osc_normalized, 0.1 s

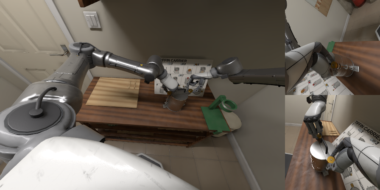R 660 -80 176, -34 7 -94, 22 98 -1, 11, tips 15 30 134, 17 69 135, 7 47 76, -11 43 68. L 573 45 176, 34 -9 -94, 23 97 -1, 12, tips 15 -30 134, 16 -69 135, 7 -47 75, -11 -43 67. Base. Head 25 51. Camera 126 33 661, 57 27 -78, 43 -90 0

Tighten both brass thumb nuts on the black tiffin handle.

[-0.002, 0.000, 0.000, 0.001, -0.004, -0.196, 1.00, 0.000, 0.000, 0.000, 0.000, 0.000, 0.000, 0.000, 0.000, 0.000, 0.000, 0.000, 0.000, 0.002, -0.001, 0.002, 0.006, 0.001, -0.188, 1.00, 0.000, 0.000, 0.000, 0.000, 0.000, 0.000, 0.000, 0.000, -0.010, 0.000, -0.003, -0.011, 0.000, 0.000, 0.000, 0.000, 0.000]
